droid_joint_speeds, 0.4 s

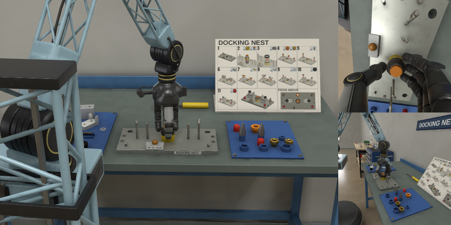R joints 22 25 -7 123 5 33 -45, 532 -245 52, 0 0 -100, 98 22 0, 45, tips 0 -32 176, 30 26 178, 0 36 179, -30 27 178. Torso joints 478. Base. Camera -912 -462 750, 91 13 -40, 14 -99 -1

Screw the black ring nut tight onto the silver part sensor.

[-0.41, 0.04, -0.47, 0.00, 0.36, 0.04, 1.58, 0.81, 0.000, 0.006, -0.004, 0.000, -0.003, -0.003, 0.000, -0.005, -0.002, 0.000, -0.005, -0.004, 0.000, 0.000, 0.000, 0.000]
